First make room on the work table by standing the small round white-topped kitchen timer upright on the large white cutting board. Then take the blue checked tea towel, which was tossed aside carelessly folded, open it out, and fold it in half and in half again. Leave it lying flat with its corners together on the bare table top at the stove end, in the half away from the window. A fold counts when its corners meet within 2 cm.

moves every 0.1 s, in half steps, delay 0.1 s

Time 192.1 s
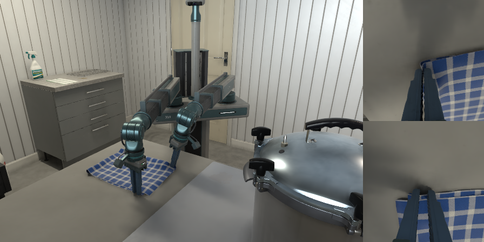C520 R458646453502600502420500560012e461584477 L490644498476596515445500416002e514584512

R502494498522500484500
R500490498522500486500
R498490498515500488500
R498490500509500493500
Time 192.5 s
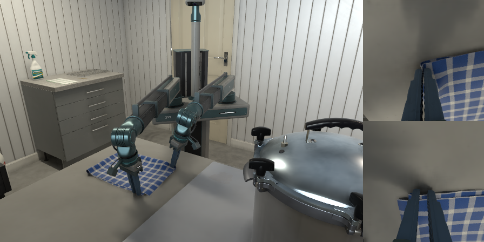C520 R458646452511598515420500560012e455584468 L490644498476596515445500416002e514584512

hold
hold
hold
R483492494504502496500
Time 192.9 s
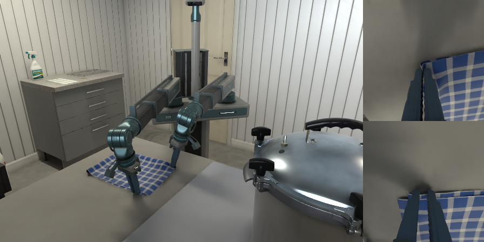C520 R457645452512598517420499560012e454584466 L490644498476596515445500416002e514584512

R461490492511502493500
R436488501513504495500
R422490518510506497500
R411492537504506498500
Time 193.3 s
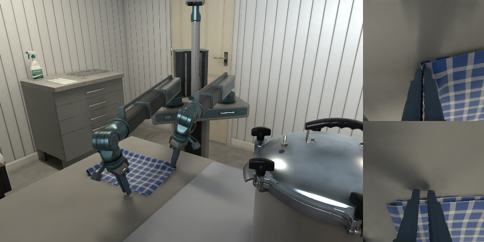C520 R444644452516596524422497562012e440584462 L490644498476596515445500416002e514584512

R408496548500506502500
R410498553498506504500
R410498554497506506500
R410498554497506506500
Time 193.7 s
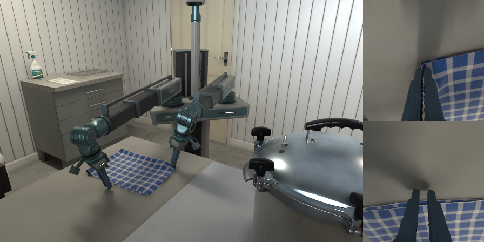C520 R423644463515596523425496566012e423584473 L490644498476596515445500416002e514584512

R410498553498506504500
R410498553498508504500
R412498551500506504500
R427496542500504504500
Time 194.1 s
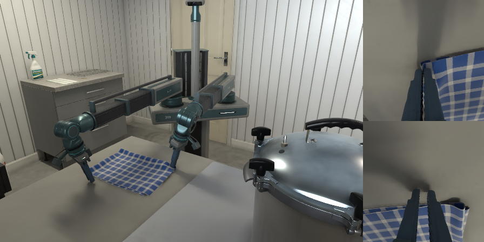C520 R403645475514597521428496570012e406584484 L490644498476596515445500416002e514584512

R446498530500504504500
R472496517
R493496507
R502496502500500500500
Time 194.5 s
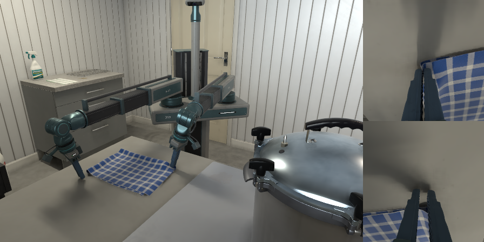C520 R396645479513597520430495571012e400584488 L490644498476596515445500416002e514584512

hold
R502496502
R503498506496500502500
R507500511491500505500
R510500515491500507500
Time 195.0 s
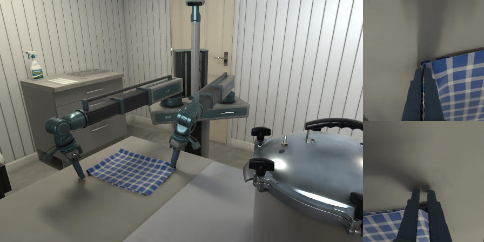C520 R396645479512598518430496571012e402584491 L490644498476596515445500416002e514584512

R512500517489500507500
R510498517
R510496517496500502500
R509496513
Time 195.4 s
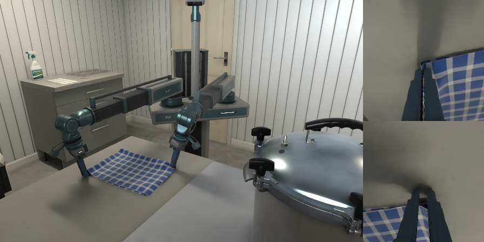C520 R398646483509599512430497571012e406584498 L490644498476596515445500416002e514584512

R508496515
R507496511
R505496509
hold
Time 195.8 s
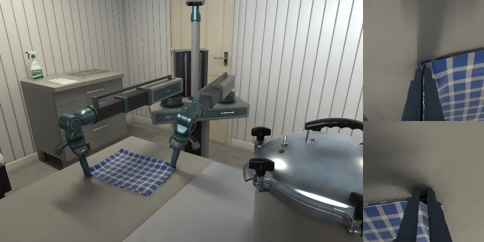C520 R400646485509599512430498571012e407584500 L490644498476596515445500416002e514584512

hold
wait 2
R503496506
R505496511502500502500
R505496513
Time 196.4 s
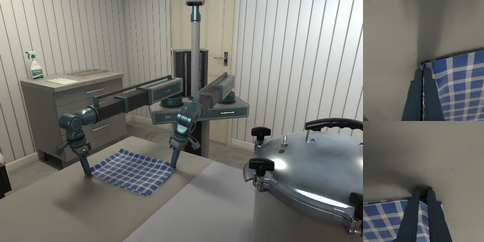C520 R400646486508599512430497571012e408584501 L490644498476596515445500416002e514584512

R507496511
hold
R502496502500498500500
hold
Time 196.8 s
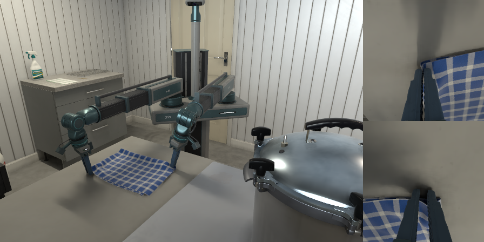C520 R401646488508599513430496571012e409584502 L490644498476596515445500416002e514584512

hold
R498492498507502495514
R492488495515502490526
R489482493522500486500
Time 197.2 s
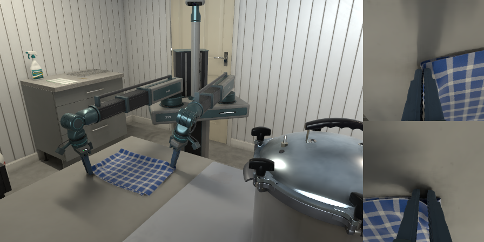C520 R400645487512598518430495571012e405584497 L490644498476596515445500416002e514584512

R490478495524500484532
R495480508518500486500
R505484525511500491500
R524490553506500497500
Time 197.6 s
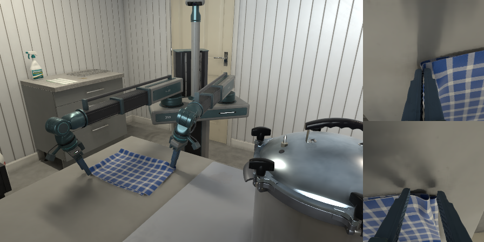C520 R399642487521593531429493570044e399584490 L490644498476596515445500416002e514584512

R540492575
R549494586
R549496588
R549496588
